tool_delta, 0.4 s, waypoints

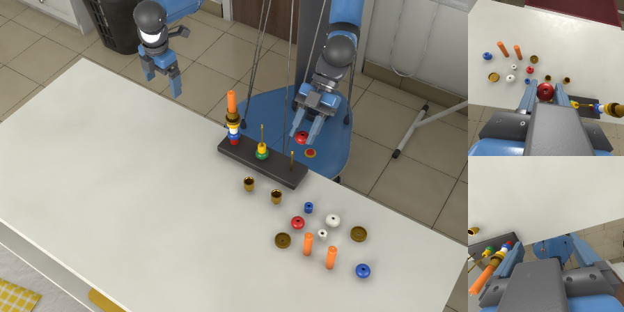R -235 1011 1066, 0 100 0, -74 0 67, 94. L 127 1013 867, -40 71 -58, -82 0 57, 35. Camera 1217, -3 78 62, 100 4 0

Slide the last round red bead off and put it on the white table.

R500500500 L481405525500500500497
